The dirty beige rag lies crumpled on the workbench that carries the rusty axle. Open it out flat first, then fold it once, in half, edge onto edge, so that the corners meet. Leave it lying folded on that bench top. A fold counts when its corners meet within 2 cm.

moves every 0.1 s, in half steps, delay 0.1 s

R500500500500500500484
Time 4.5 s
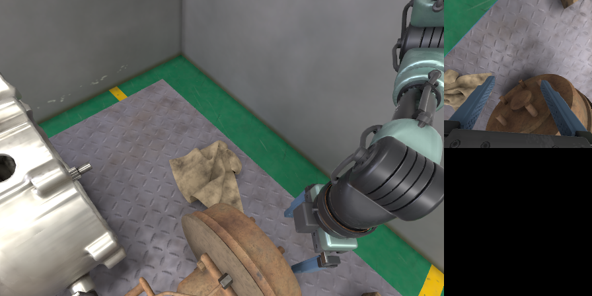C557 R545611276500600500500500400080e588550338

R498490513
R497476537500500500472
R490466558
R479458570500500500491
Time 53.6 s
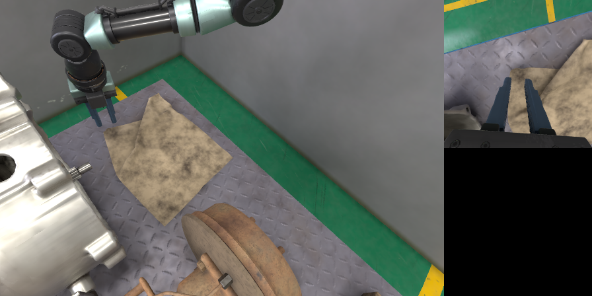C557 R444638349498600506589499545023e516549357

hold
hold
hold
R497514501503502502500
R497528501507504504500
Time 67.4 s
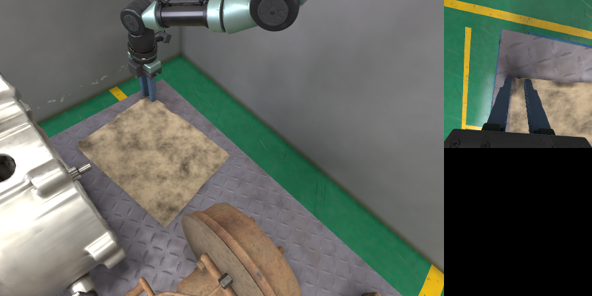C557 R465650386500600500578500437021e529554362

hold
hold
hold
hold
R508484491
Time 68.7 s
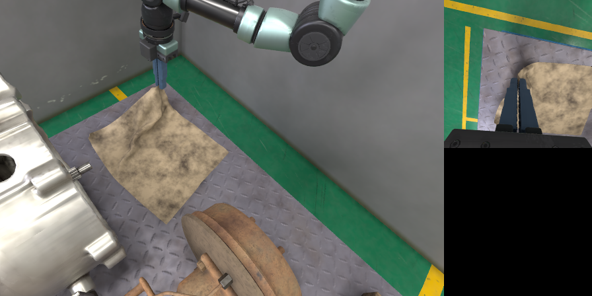C557 R479623374499600500578501437002e551560345

R556436460e540496452
R554444459
R550452461
R539466471501500498500
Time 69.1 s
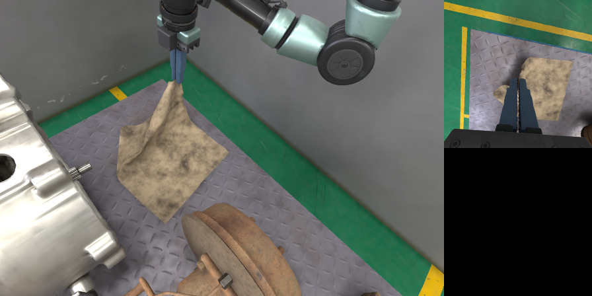C557 R490609365499600500578500437002e560558335

R524478482
R510490492
hold
hold
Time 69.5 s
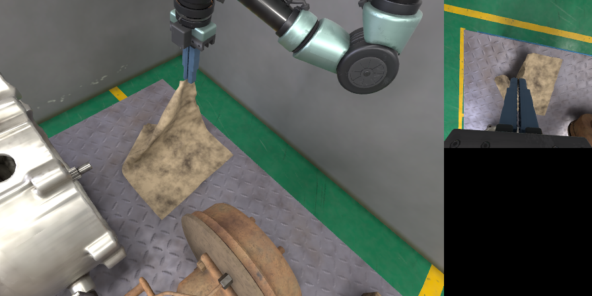C557 R495605362500600500578500437002e563558333

R500500500
hold
hold
hold
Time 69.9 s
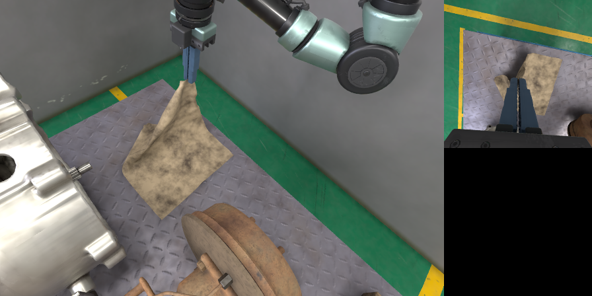C557 R495605362500600500578500437002e562558333

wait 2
R521520497500502500500
R542540492500506500500
R554546484500506500500
R560546475500506500500
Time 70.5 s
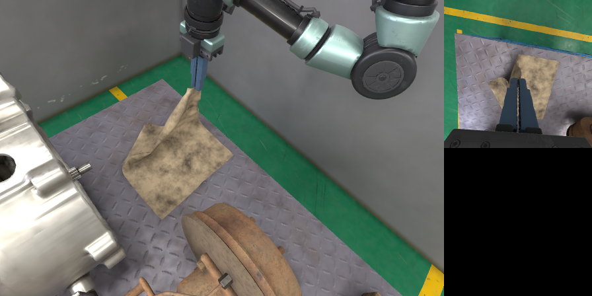C557 R502612360500600500576500435002e570555326

R548534475500506500500
R531520480
R514508490
hold
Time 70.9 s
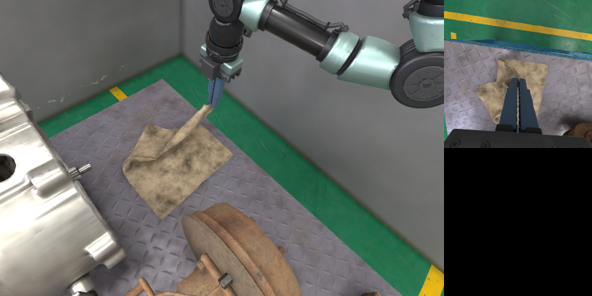C557 R510617355500600500574500433002e577551321

hold
hold
R516516487e511488483
R533534472e527476470
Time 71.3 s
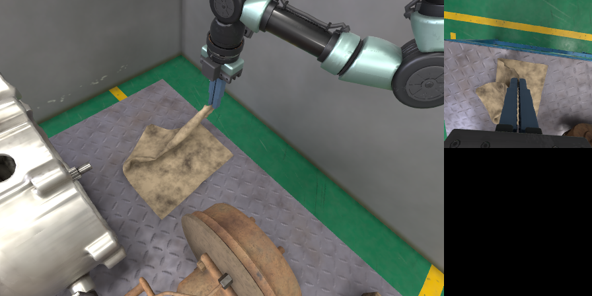C557 R511619354500600500574500433002e578550320

R546552461
R547564459
R541572465500502500500
R532570471
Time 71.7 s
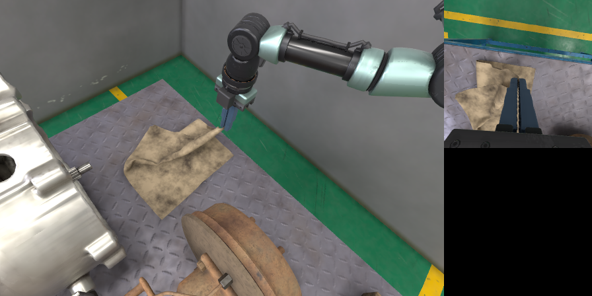C557 R521632346501600500574500432002e585545315

R521554480
R512536489e498498496
R505518496
hold
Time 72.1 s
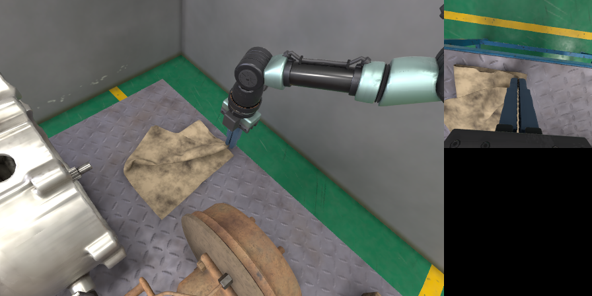C557 R524641343500600500573500432002e585544315

hold
hold
R501512498
R502522497500500500510
R501524498500500500506
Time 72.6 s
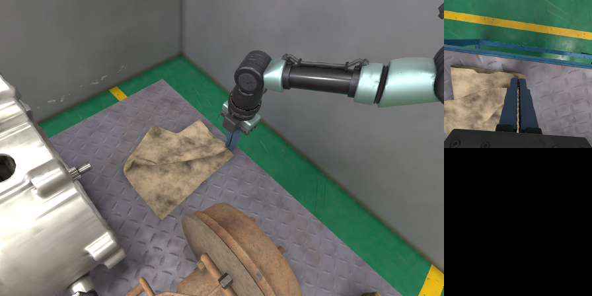C557 R524644343500600500573500432008e585545315

R503524499500500500510
R503516499
R500506500
hold
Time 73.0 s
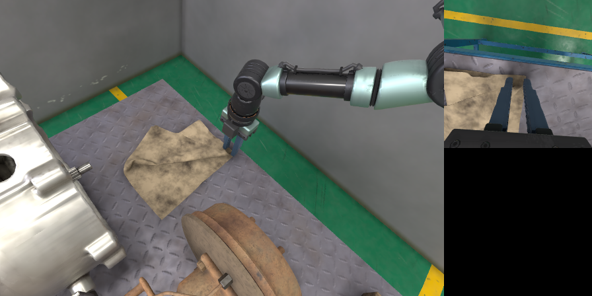C557 R525647343501600500573500432018e584546316

hold
hold
R500482500
R500464500
R501456498
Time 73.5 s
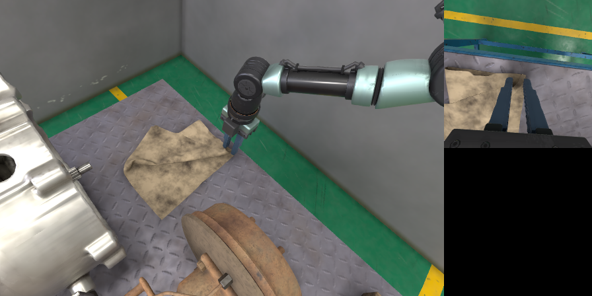C557 R525643343500600500573500432018e585544315

R500454500e513486485
R500462500
R500476500
R500490500
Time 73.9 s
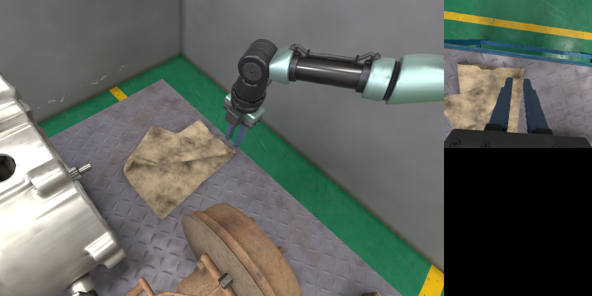C557 R525635343500600500573500432018e587542313

R500498500
hold
hold
R474500507500516500500
R444502515499534502500
